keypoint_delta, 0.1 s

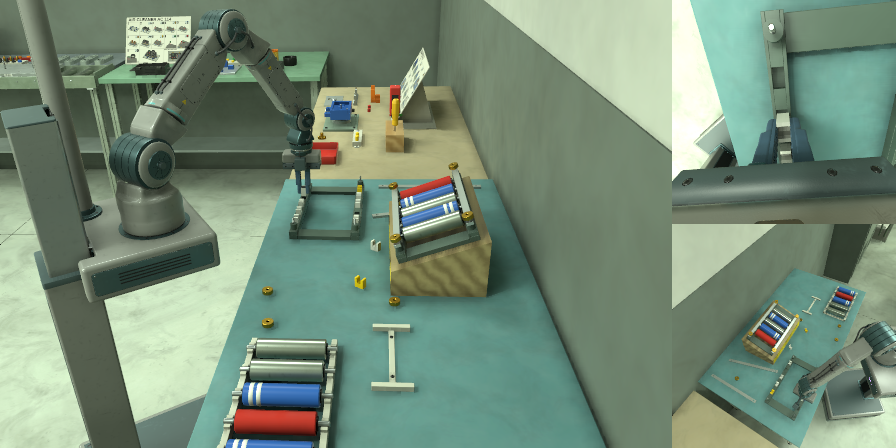R -120 730 1659, 0 100 0, 100 0 -8, 13. Base. Camera 1637, -1 46 89, 100 3 0

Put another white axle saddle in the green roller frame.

R500502499506500499494500500 B500500500
